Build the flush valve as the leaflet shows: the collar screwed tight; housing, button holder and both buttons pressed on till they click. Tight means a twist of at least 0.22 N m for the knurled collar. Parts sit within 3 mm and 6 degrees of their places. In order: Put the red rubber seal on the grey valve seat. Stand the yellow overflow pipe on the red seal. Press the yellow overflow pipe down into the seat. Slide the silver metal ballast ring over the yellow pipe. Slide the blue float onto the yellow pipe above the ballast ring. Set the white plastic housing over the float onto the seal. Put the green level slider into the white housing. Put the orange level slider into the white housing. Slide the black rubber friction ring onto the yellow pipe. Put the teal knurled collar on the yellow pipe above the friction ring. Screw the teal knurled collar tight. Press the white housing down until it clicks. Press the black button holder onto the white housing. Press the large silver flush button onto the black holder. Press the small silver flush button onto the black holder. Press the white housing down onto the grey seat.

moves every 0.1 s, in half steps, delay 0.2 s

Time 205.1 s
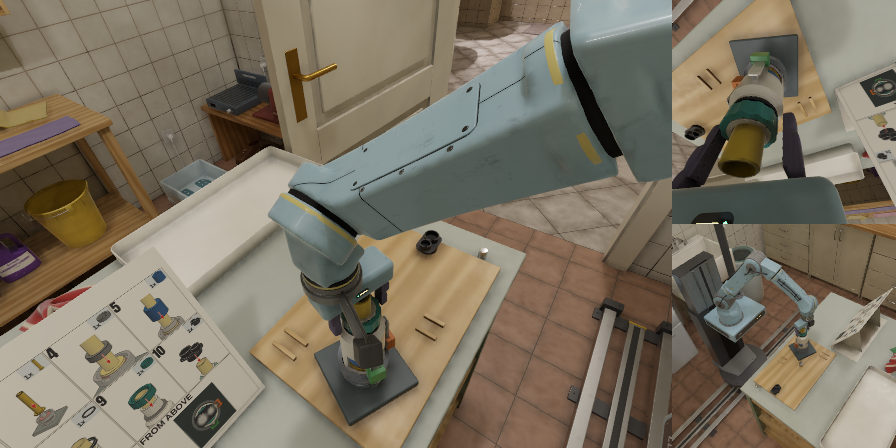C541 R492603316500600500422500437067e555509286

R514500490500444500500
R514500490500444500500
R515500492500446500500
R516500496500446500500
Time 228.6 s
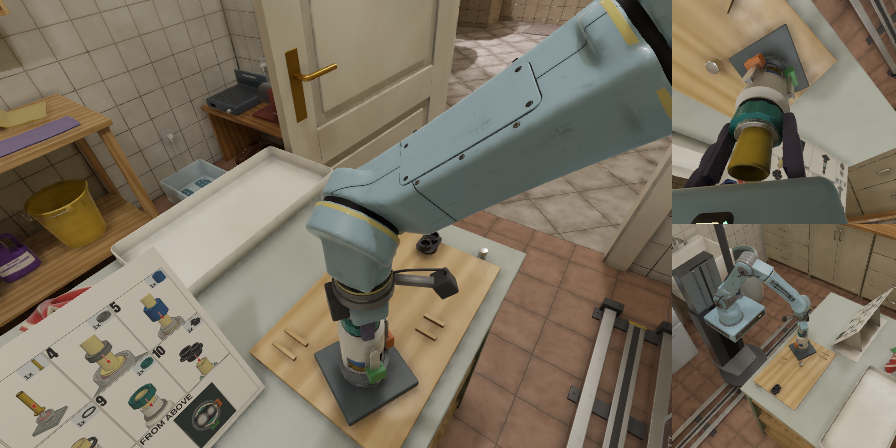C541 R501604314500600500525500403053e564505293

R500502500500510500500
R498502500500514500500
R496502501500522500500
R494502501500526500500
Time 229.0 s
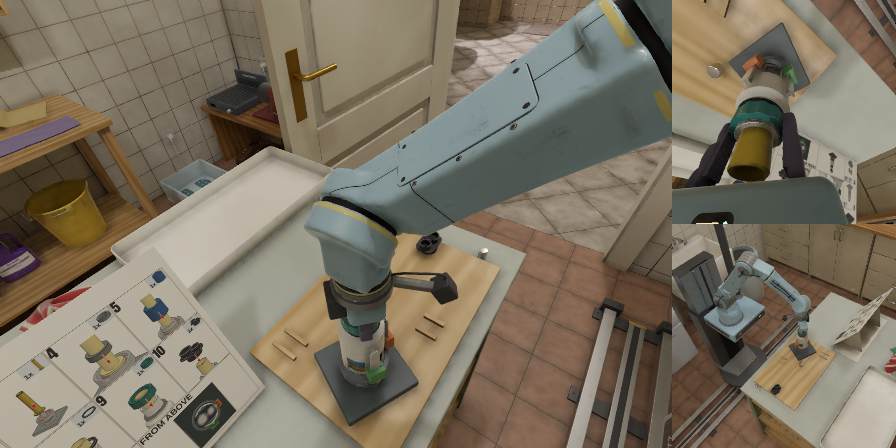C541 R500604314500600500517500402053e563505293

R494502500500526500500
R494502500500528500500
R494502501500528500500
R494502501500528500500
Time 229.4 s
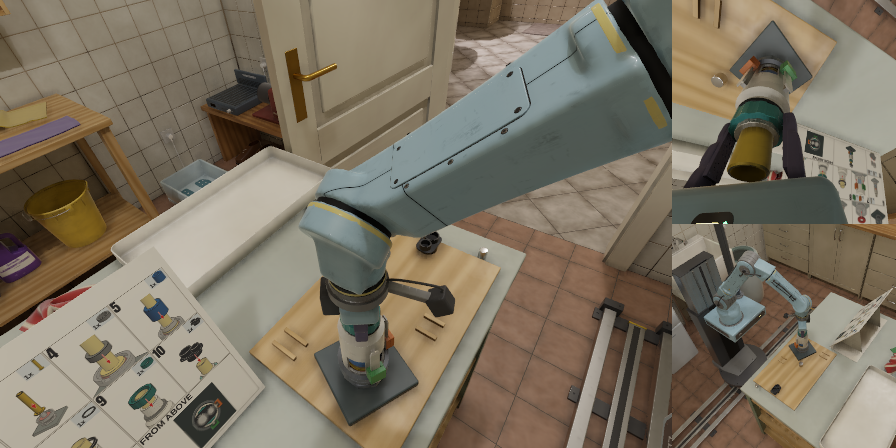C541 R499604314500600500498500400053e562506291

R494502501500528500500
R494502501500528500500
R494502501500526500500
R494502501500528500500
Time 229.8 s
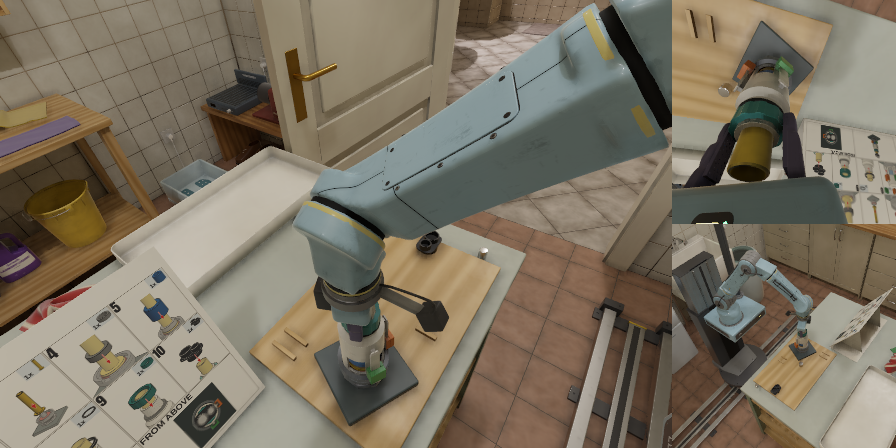C541 R497604314500600500477500403053e560506290

R495502503500528500500
R497502503500528500500
R496502501500528500500
R496502501500526500500
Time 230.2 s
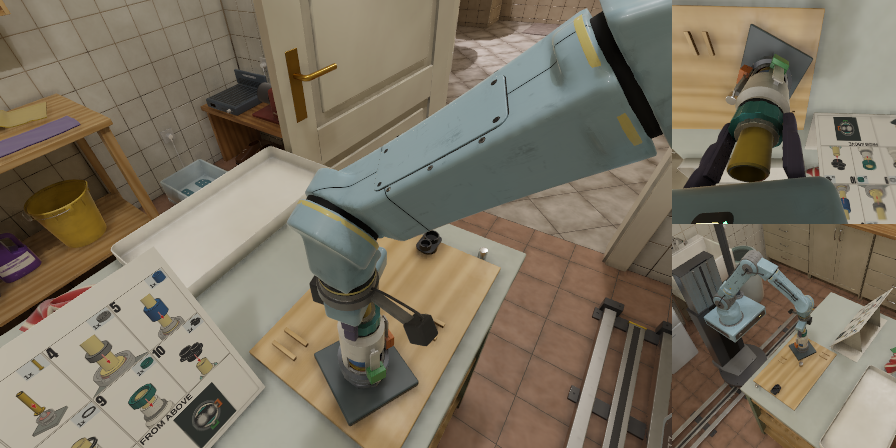C541 R496604315500600500457500410053e559507288

R495502503500528500500
R495504503500524500500
R496502501500516500500
R498502500500510500500
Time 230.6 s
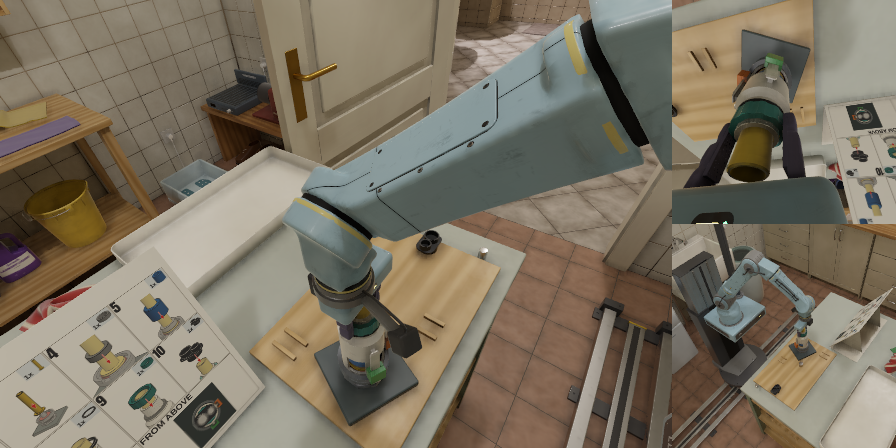C541 R495604315500600500440500420053e557508287

R498502500500508500500
R499502502500510500500
R499502502500510500500
R499502502500512500500
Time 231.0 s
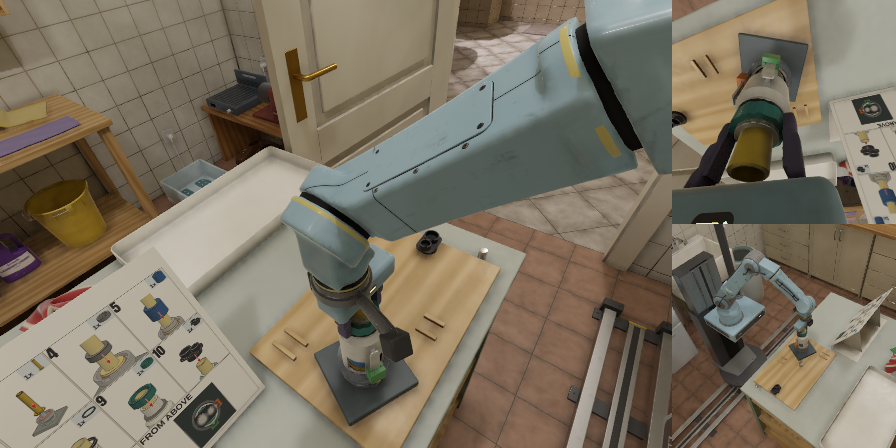C541 R495604316500600500433500426053e557508286

R497502503500520500500
R495502503500526500500
R495502503500528500500
R495502505500528500500
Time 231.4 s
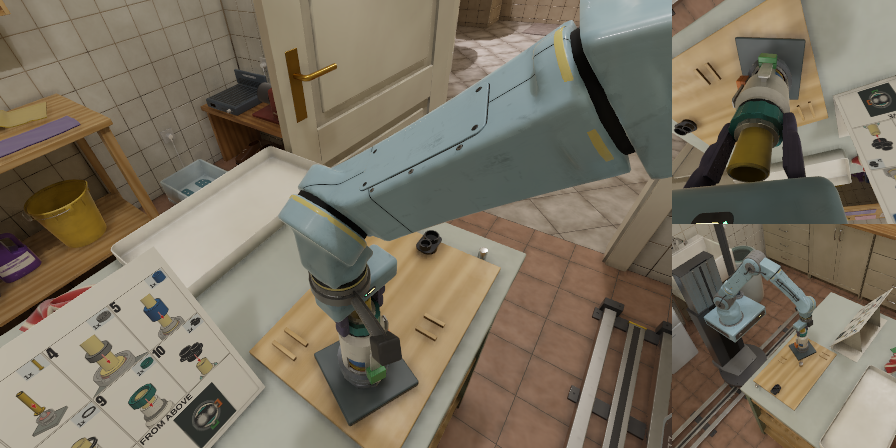C541 R494604316500600500424500435053e556508286

R497502505500526500500
R497500505500526500500
R497500505500528500500
R498500507500528500500
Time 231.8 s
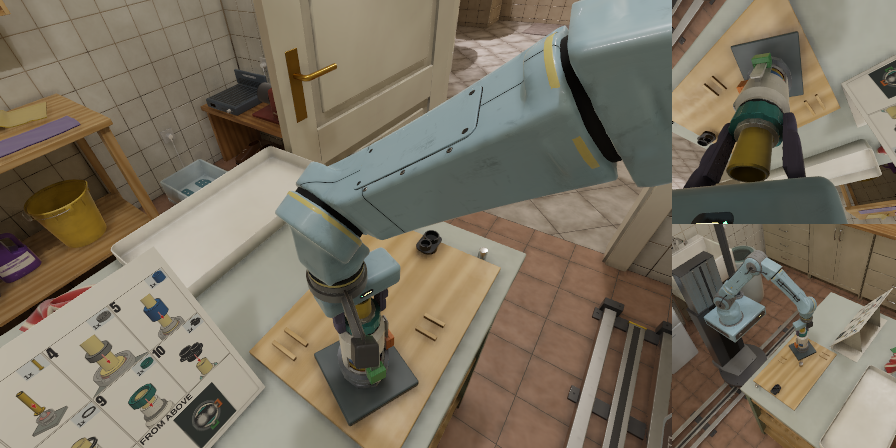C541 R493604317500600500413500452053e554509285

R498500507500528500500
R498500507500528500500
R498500507500528500500
R498500507500526500500
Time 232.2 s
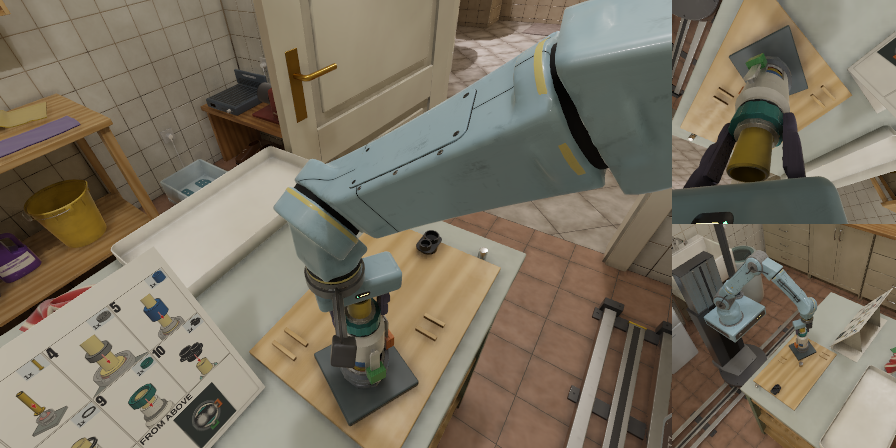C541 R492604319500600500404500471053e553510284

R498500509500526500500
R500500508500526500500
R500500508500528500500
R499500504500522500500
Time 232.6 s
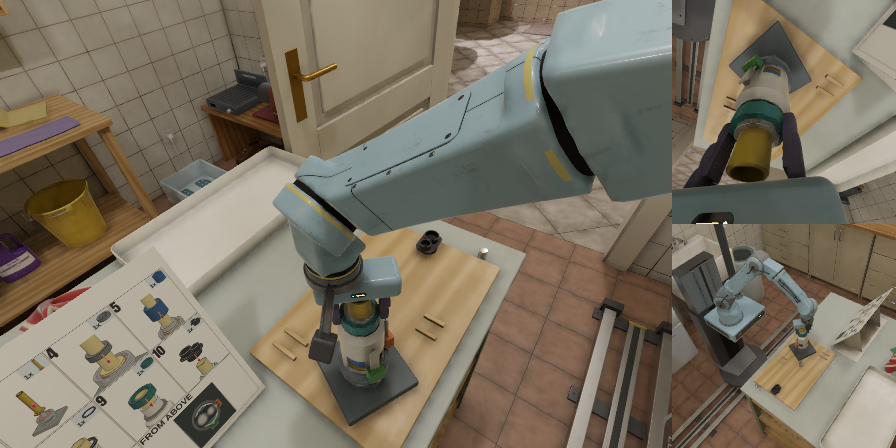C541 R492604320500600500400500492053e552511283

R499500502
hold
hold
R500500500500504500500
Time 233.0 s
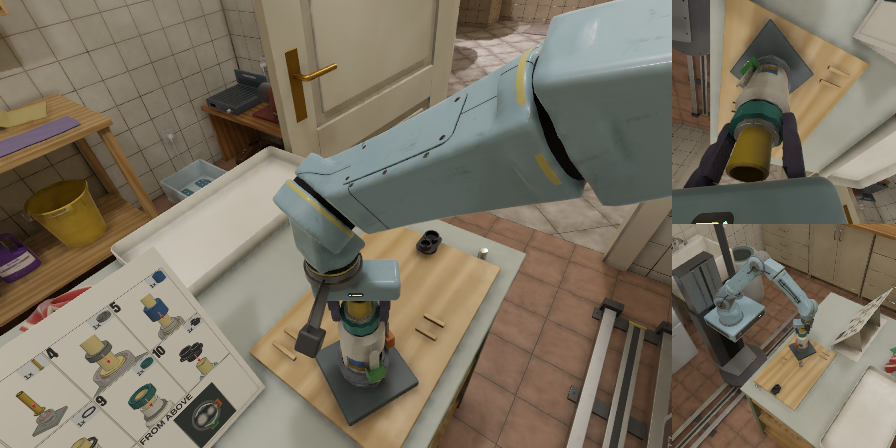C541 R492604321500600500400500504053e551512282

R500502502500512502500
R501504504500516502500
R501504504500518500500
R501506506500518500500
R501506504500518500500
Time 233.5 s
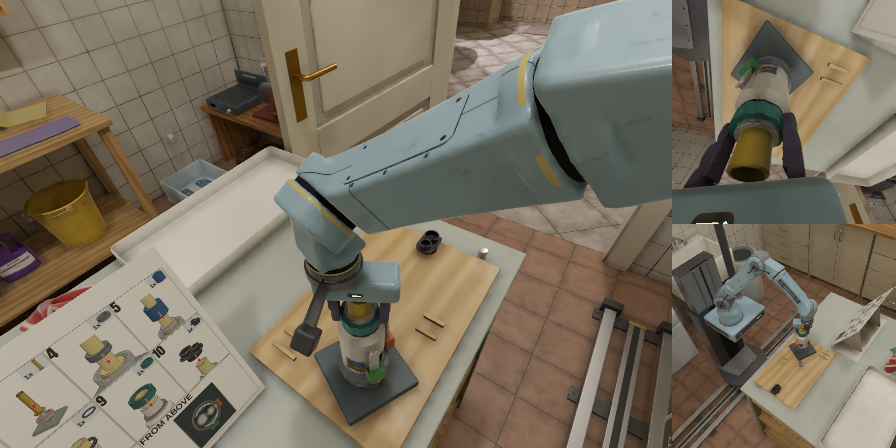C541 R492604321500600500401500511053e550512281

R501508504500518500500
R501508504500518500500
R501508506500518500500
R501508506500518500500
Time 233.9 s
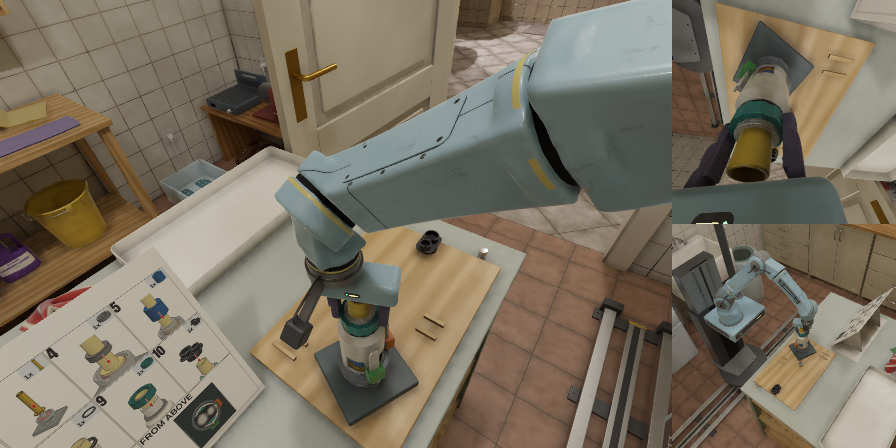C541 R492604322500600500403500523053e550512281

R501508506500520500500
R503508505500520500500
R503508505500518500500
R503508505500518500500
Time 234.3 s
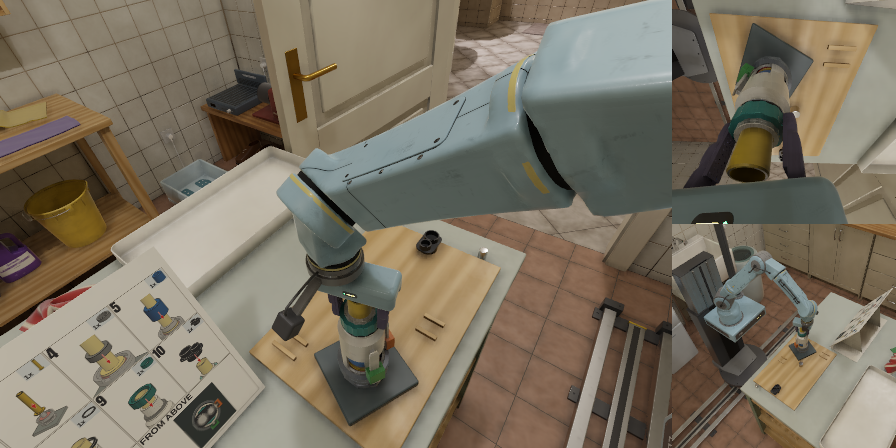C541 R493604323500600500408500538053e549513280

R503508505500518500500
R503508505500518500500
R503506505500518500500
R503506505500518500500
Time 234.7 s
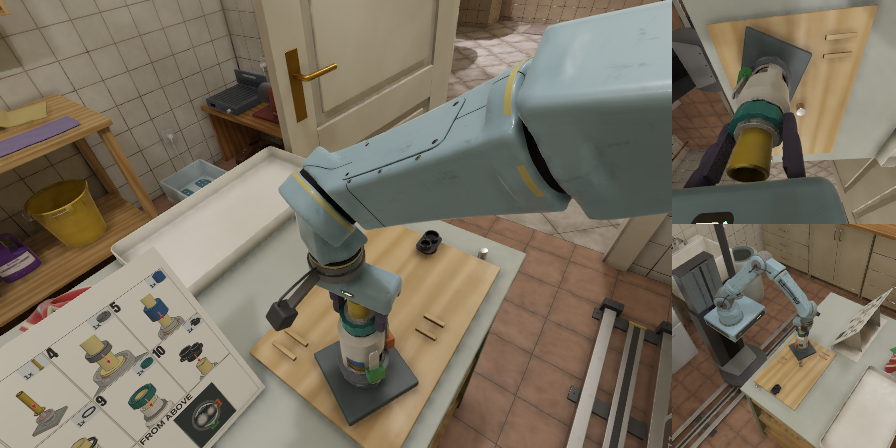C541 R493604324500600500414500551053e548513279

R503506505500518500500
R503506505500518500500
R503506505500520500500
R505506505500520500500
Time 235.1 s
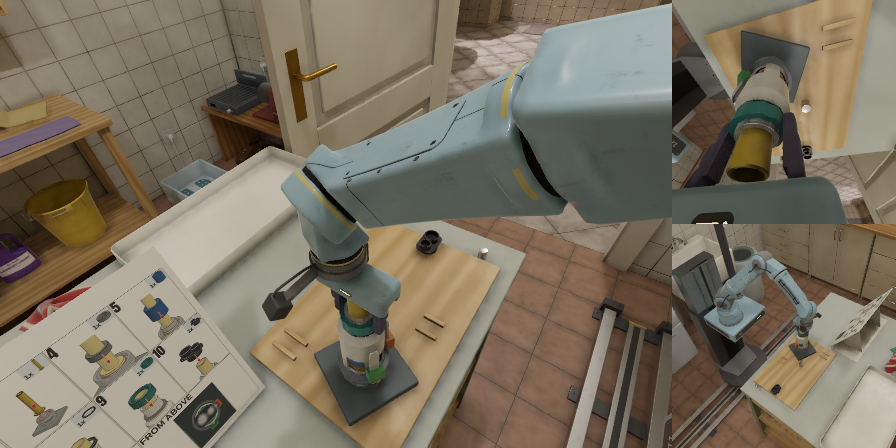C541 R494604325500600500421500562053e548513278

R500500500500498500500
hold
hold
hold
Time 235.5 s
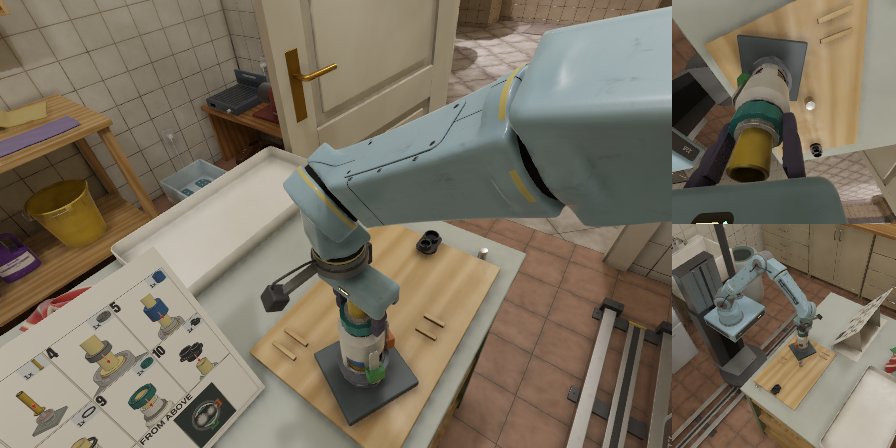C541 R494604325500600500428500569053e548513278

hold
R500502502500504500500
R500504502500506500500
hold
R500504502500502500500
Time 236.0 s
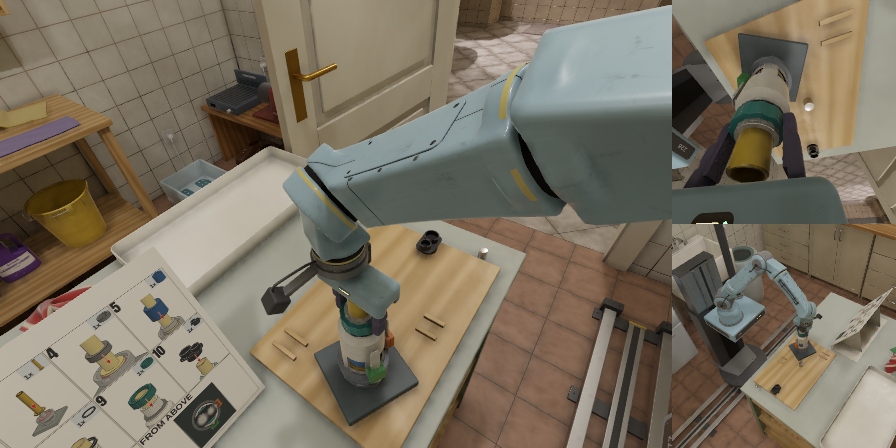C541 R494604325500600500426500567053e548513278

hold
hold
hold
R500506502500504500500
R500506502500506500500
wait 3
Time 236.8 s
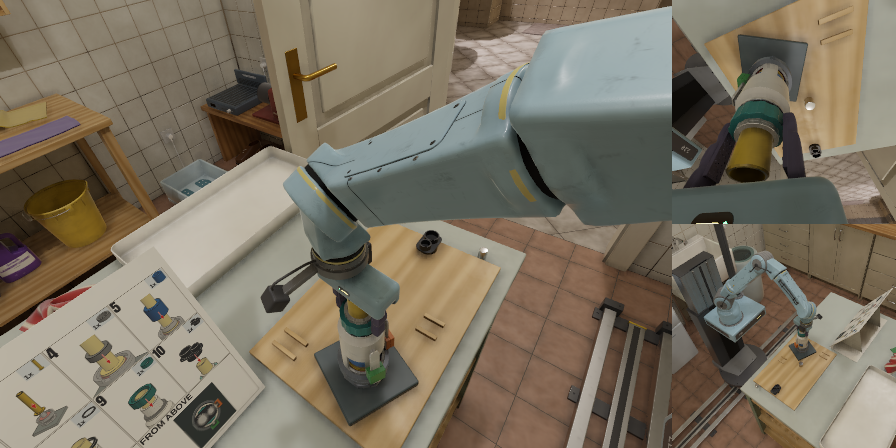C541 R494604325500600500427500569053e548514278

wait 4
R499504502500502500500
R499504502500500500500
R498502500500498500500
R498500500500496500500
hold
R500498498
hold
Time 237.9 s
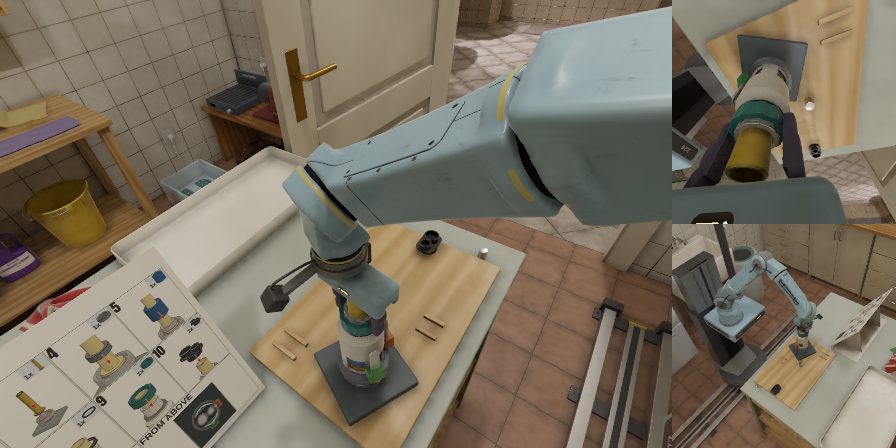C541 R494604325500600500427500568053e548514278

R500496500
hold
hold
hold
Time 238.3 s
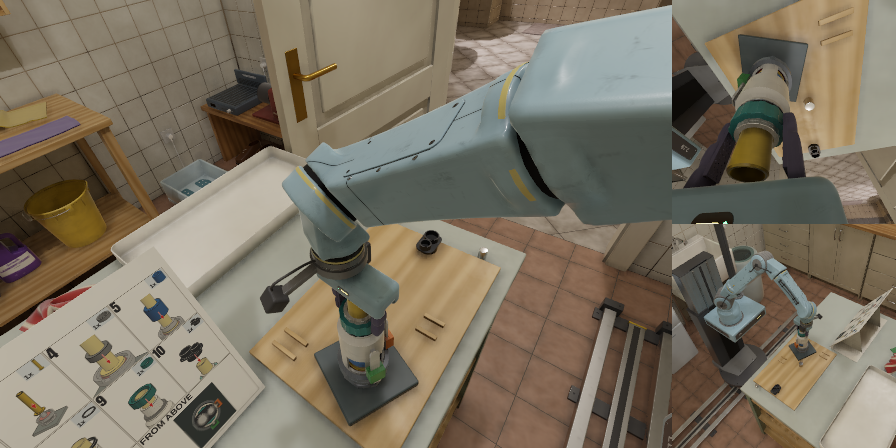C541 R494603325500600500427500568053e548513278

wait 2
R500498500500498500500
R500496500500494500500
R500496498500492500500
R500496498500494500500
R500500500
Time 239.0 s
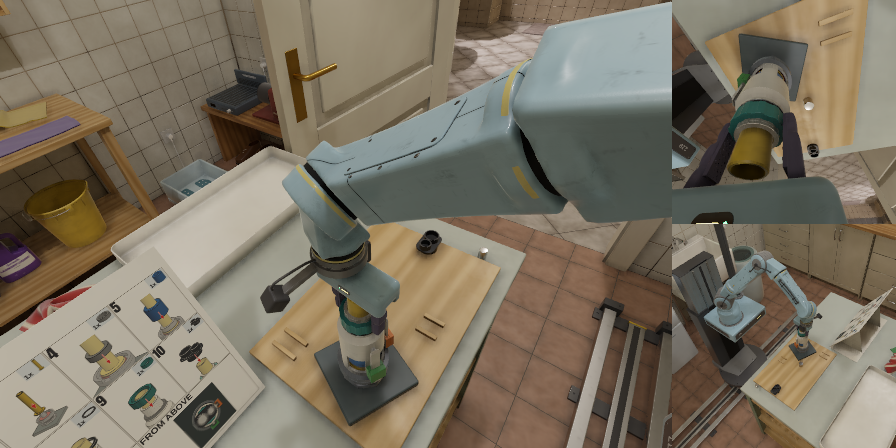C541 R494603325500600500425500566053e548513278

R500504502
hold
R500504500
R500504500
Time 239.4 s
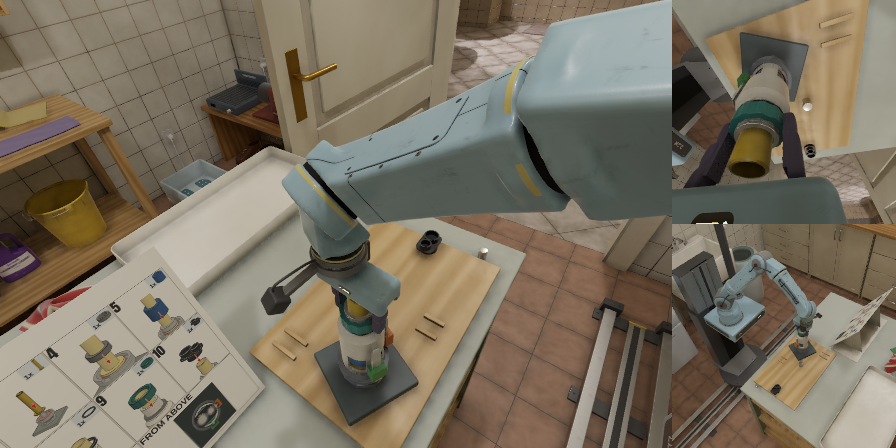C541 R494603325500600500423500564053e548513278

R500504500
R500506500
R502506500
R502508500
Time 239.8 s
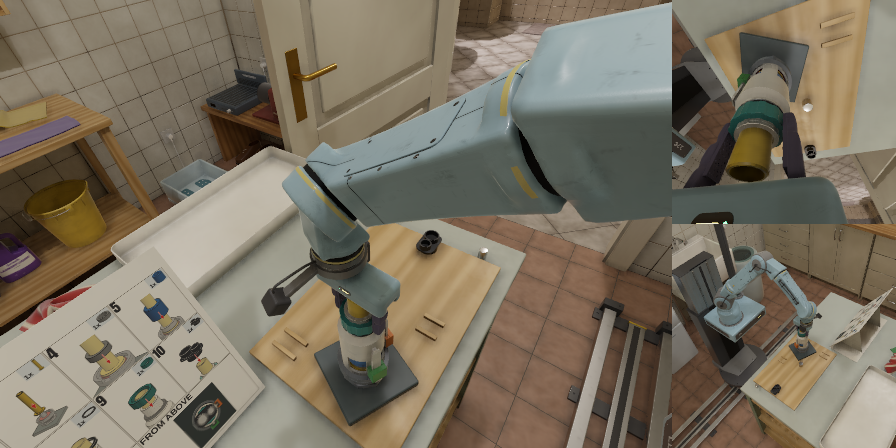C541 R494604325500600500423500564053e548513278

R502510500
R502512500
R502512501
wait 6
R500510502
R500508502
R500506502
hold
R500504502
hold
R502502500
hold
hold
hold
hold
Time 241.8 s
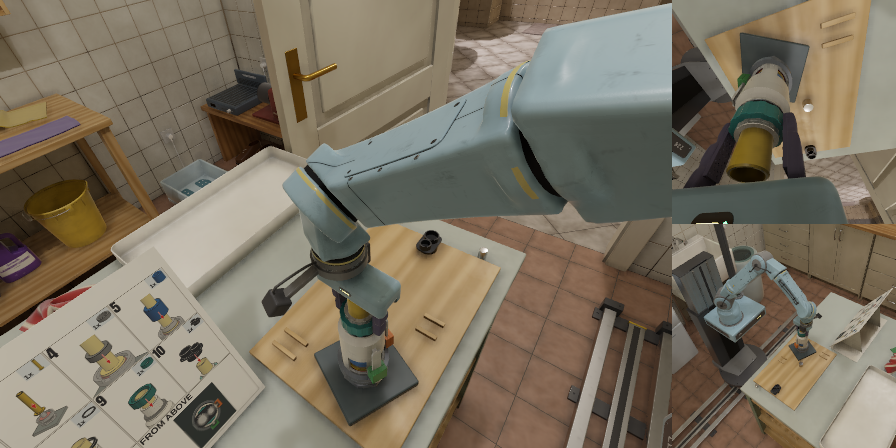C541 R494604325500600500423500564053e548513278

hold
hold
R498504500
R500504500
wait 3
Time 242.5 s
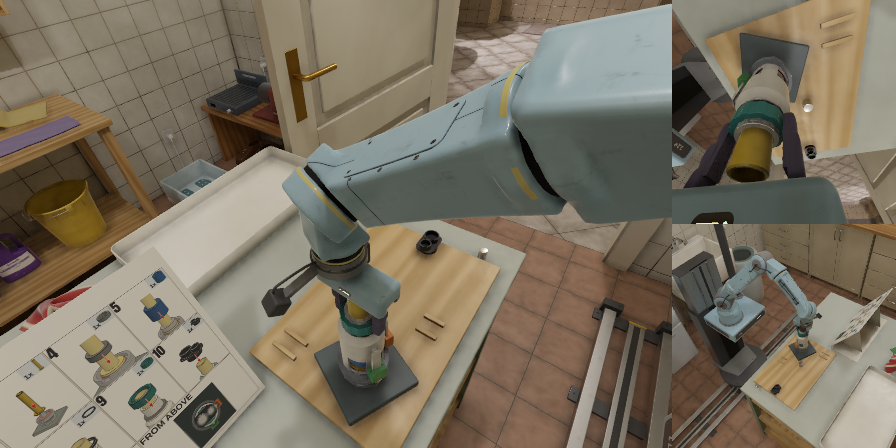C541 R494604325500600500423500564053e548513278

hold
hold
R500502500
hold
hold
R500500500
hold
R502498500
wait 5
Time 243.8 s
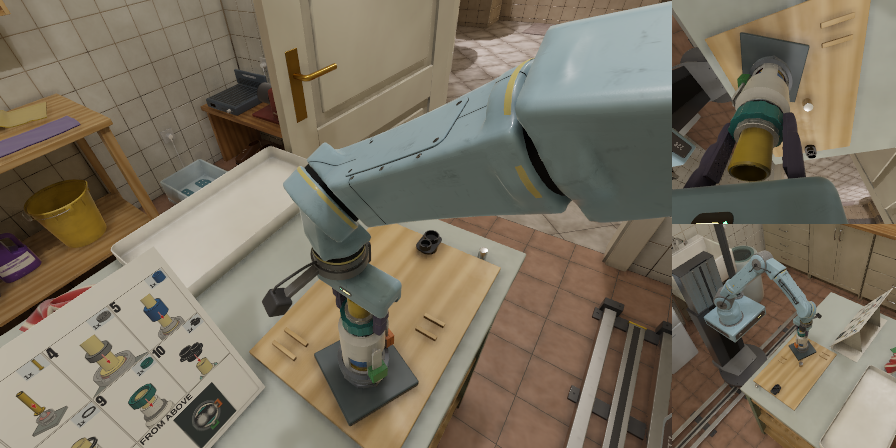C541 R494603325499600500423500564053e548513278

hold
R500502500
R498502500
R498504500
hold
R500504500
hold
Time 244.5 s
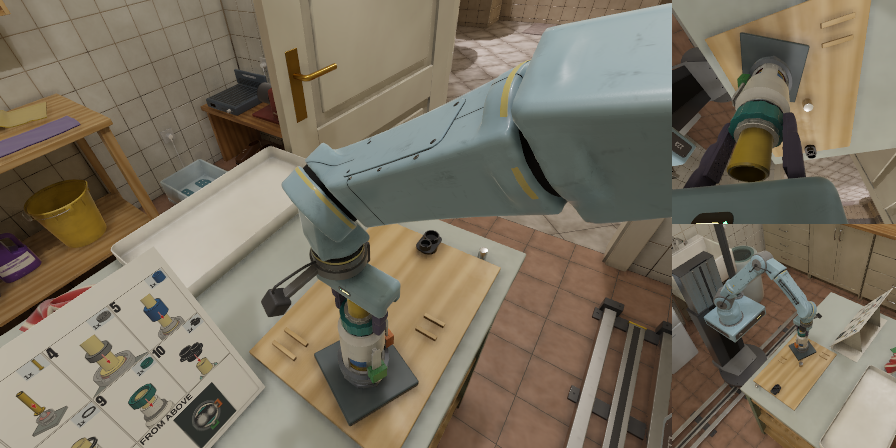C541 R494604325500600500423500564053e548513278

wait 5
R500500500
hold
hold
hold
R500502500500500500507
hold
R500504500
hold
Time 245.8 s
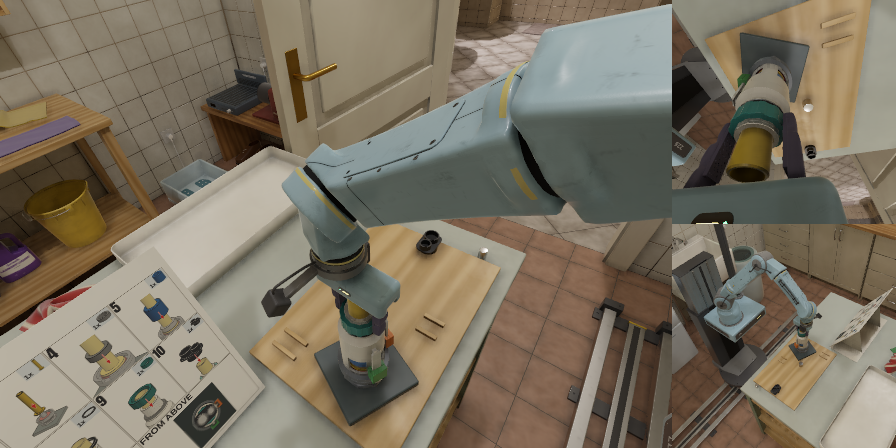C541 R494604325500600500423500564053e548513278

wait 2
R499502502500498500515
R499502502502498500510
R497500503
R499496502
R499490502
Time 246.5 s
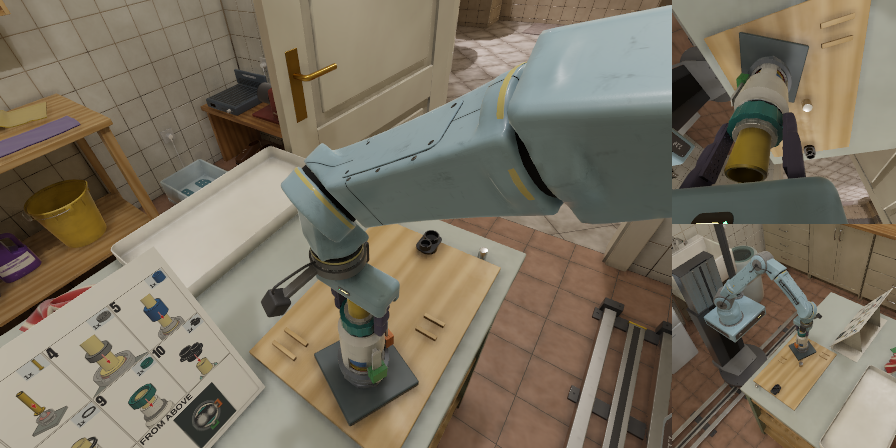C541 R494604325500600500423500564057e548514278

R499486502
R500482500
R502482501
R504488499
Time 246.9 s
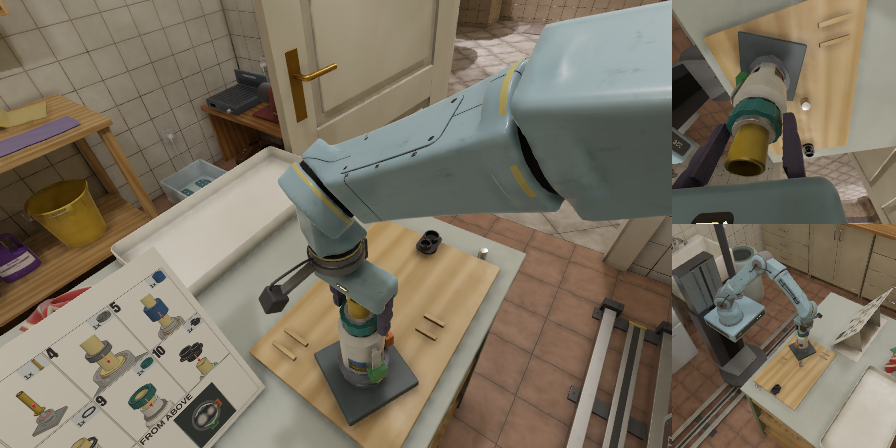C541 R493602326500600500423500564064e548513278

R503496495
R505500495
R505500497
hold
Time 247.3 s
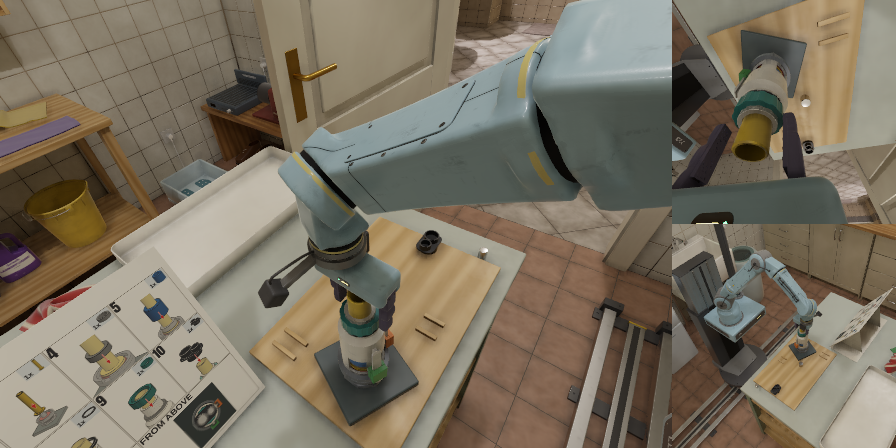C541 R494600325500600500423500564064e549512278

R500500498
hold
hold
hold
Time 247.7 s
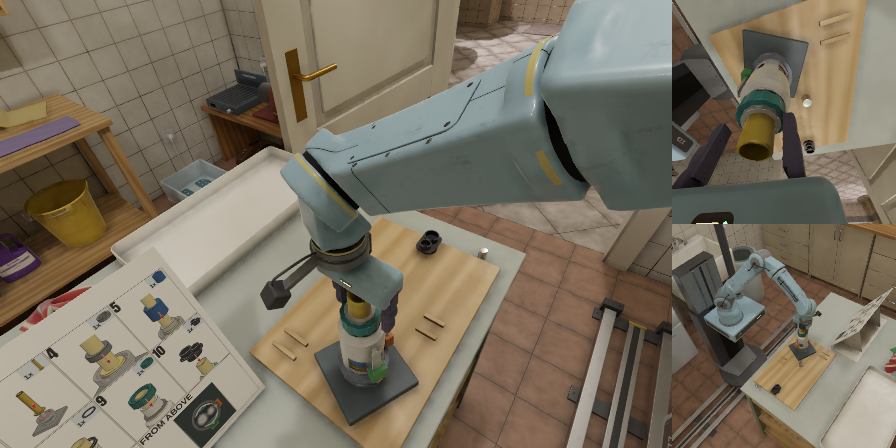C541 R494600325500600500423500564064e550511277

R501502498500502500482
R503502495
R503502495500502500500
R503502497
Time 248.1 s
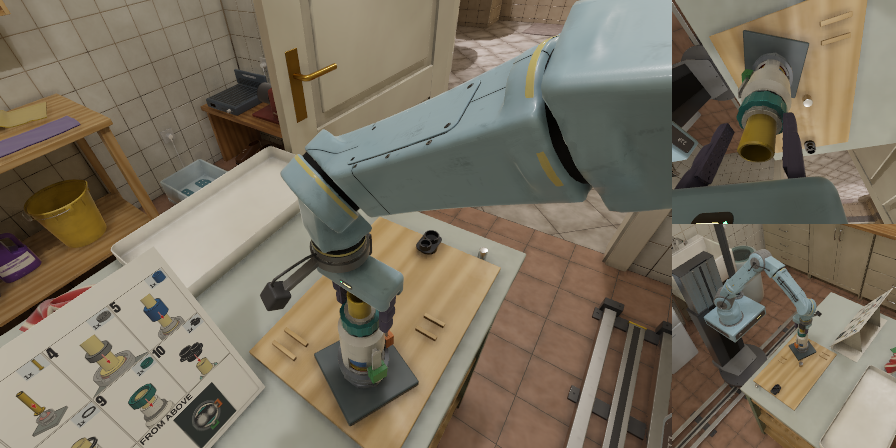C541 R494600325500600500423500564060e550511277

hold
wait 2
R501500498500500500493
hold
hold
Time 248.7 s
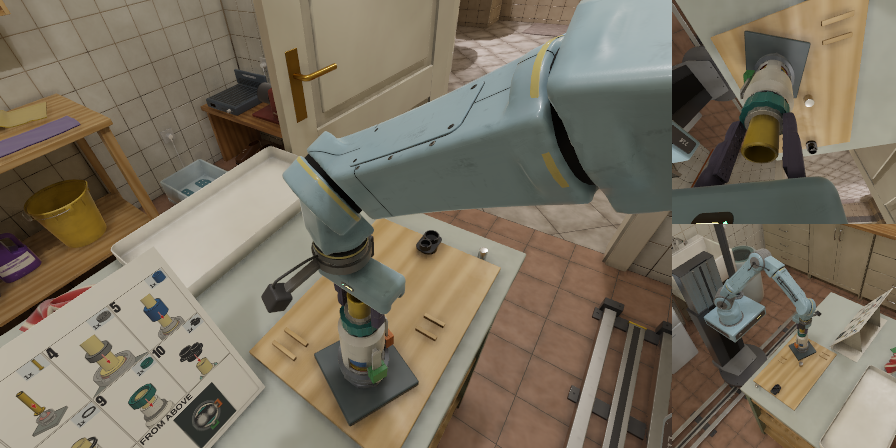C541 R495600324500600500424500565045e550511277

hold
hold
R502502500500500500496
hold
hold
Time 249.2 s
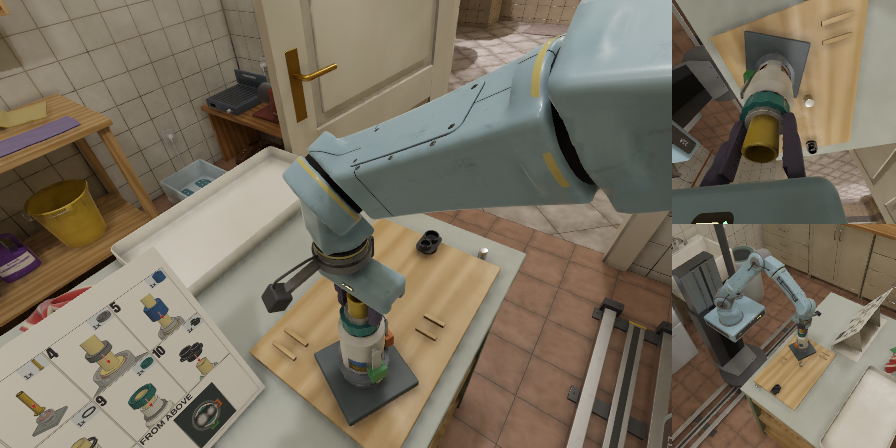C541 R495600324500600500424500565041e550511277

hold
hold
R500500498
hold
R498498499
hold
R498496500
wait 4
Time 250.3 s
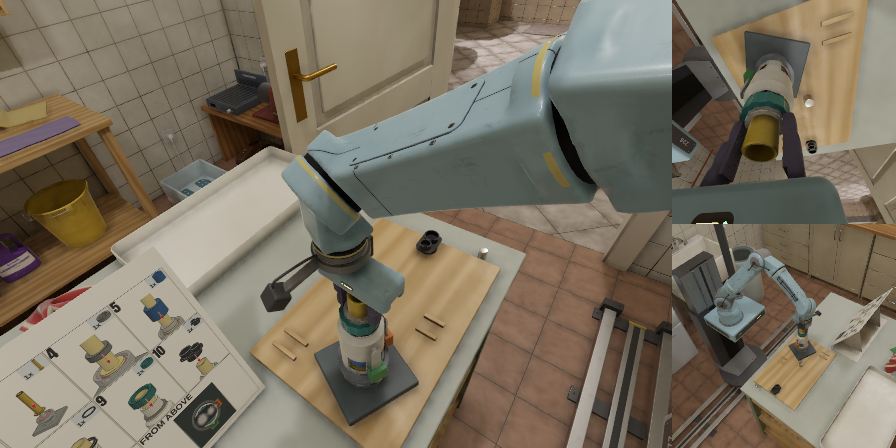C541 R495599324500600500424500565041e550511277

hold
hold
R500498500500500500490
hold
R500500500
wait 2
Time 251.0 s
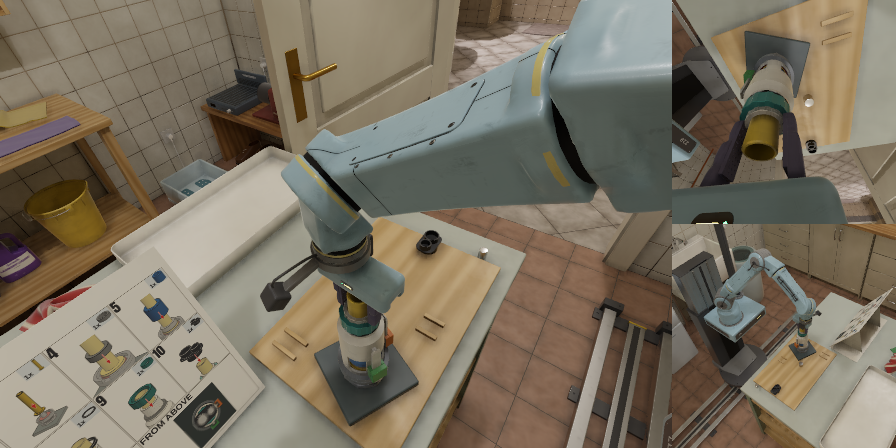C541 R495599324500600500424500565041e550511277

hold
R501498498
R501496498
R500492498
R498492500
R500492500
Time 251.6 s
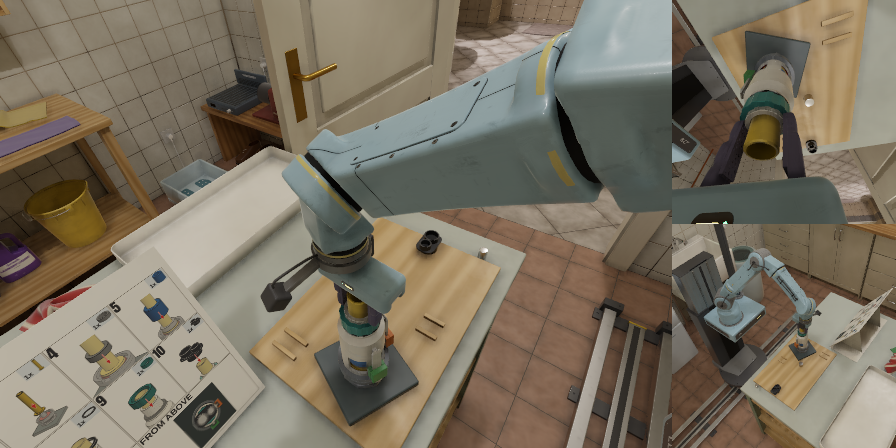C541 R495599324500600501424500565041e550511276

R500492500
R500492500
hold
hold
